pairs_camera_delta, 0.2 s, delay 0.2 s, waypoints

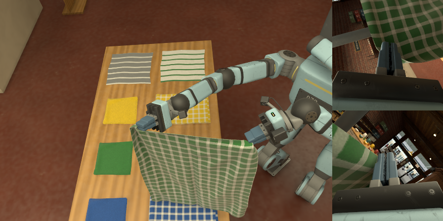R -76 49 945, -71 41 -57, -19 -89 -41, 2. L 257 83 883, -86 47 21, 50 65 58, 2. Camera 1433, -10 -59 -80

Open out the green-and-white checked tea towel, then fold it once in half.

R: position x=-2 y=-1 z=+1 rotation rx=+0.0 ry=+0.1 rz=+0.2 grip=+1 | L: position x=+1 y=-2 z=+1 rotation rx=+0.5 ry=+0.3 rz=+0.2 grip=+1
